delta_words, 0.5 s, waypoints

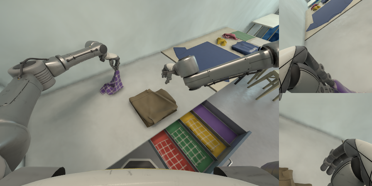R 167 473 487, -5 100 8, -10 -8 99, 36, tips 14 24 134, 24 76 136, 7 77 135, -11 78 131. L -186 534 672, 2 100 1, -79 2 -62, 0, tips 17 -40 135, 25 -54 136, 6 -53 136, -11 -52 131. Base. Head 0 52. Camera 1525, 0 79 62, 100 0 0

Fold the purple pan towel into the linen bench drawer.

R up 19 open 1t500500500m500500500 L left 1 up 20 tipaway 0t503478492i497512495m500507496r500499500 B500500500
